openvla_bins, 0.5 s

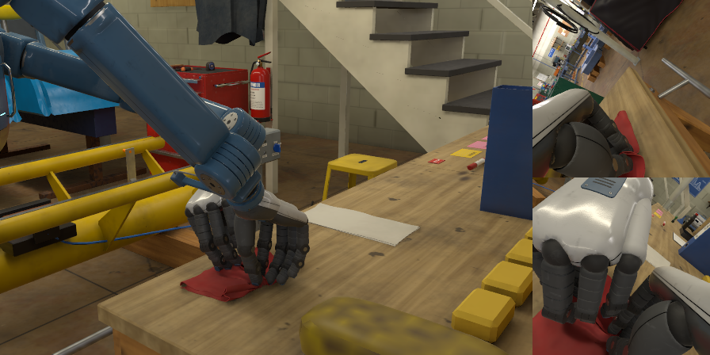R -6 181 1050, 1 96 30, 57 -25 79, 0, tips 23 48 175, 31 69 178, 6 66 176, -18 70 172, -39 73 155. L -87 164 1103, 23 97 3, 58 -16 80, 0, tips 19 -56 177, 29 -73 179, 6 -73 178, -18 -70 173, -39 -73 155. Camera 1345, -1 -96 -28

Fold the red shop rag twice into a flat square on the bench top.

129 119 126 128 128 128 0 128 126 130 128 128 128 128 128 129 128 128 128 128 128 128 128 119 125 128 128 128 1 127 130 129 128 127 128 128 128 128 128 128 128 128 128 128
